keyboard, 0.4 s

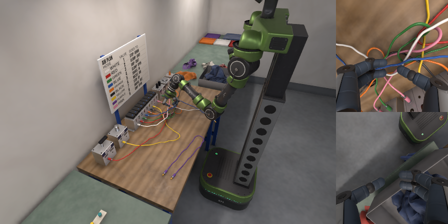R 651 867 1683, 9 98 -15, -86 0 -51, 27, tips 0 -22 129, 12 21 131, -12 21 130. L 4 887 1192, 7 100 1, -95 7 -30, 19, tips 0 18 130, 12 -18 131, -12 -18 130. Base. Camera 969, -2 62 78, 100 3 0

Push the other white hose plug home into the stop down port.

L> d106 f1 w34 e27 j2
